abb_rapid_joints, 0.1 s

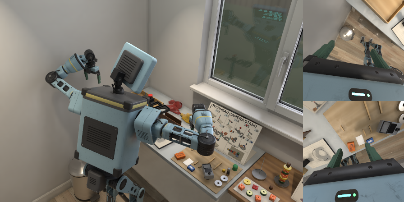R joints 124 97 -100 130 90 -92 70, 316 -443 223, 0 0 -100, -60 -80 0, 70. L joints 160 82 -106 119 -68 115 -139, 333 420 405, 0 1 -100, 1 -100 -1, 110. Torso joints 448. Base. Camera -996 -820 1370, 73 40 -55, 48 -88 0
T_ROB_R: MoveAbsJ [123.6,96.7,-99.7,129.6,90.3,-92.4,69.7], vmax, fine, tool0;
T_ROB_R: g_MoveTo 69.5;
T_ROB_L: MoveAbsJ [160.2,81.9,-106.1,118.8,-68.0,114.7,-139.0], vmax, fine, tool0;
T_ROB_L: g_MoveTo 110.0;
Set_torso [448.2];
Set_base [0.0,0.0,0.0];

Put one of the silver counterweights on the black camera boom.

T_ROB_R: MoveAbsJ [122.9,103.4,-100.7,126.8,87.7,-91.1,60.3], vmax, fine, tool0;
T_ROB_L: MoveAbsJ [161.1,81.7,-105.4,118.6,-67.5,115.4,-138.7], vmax, fine, tool0;
Set_torso [443.7];
Set_base [0.1,0.0,0.0];
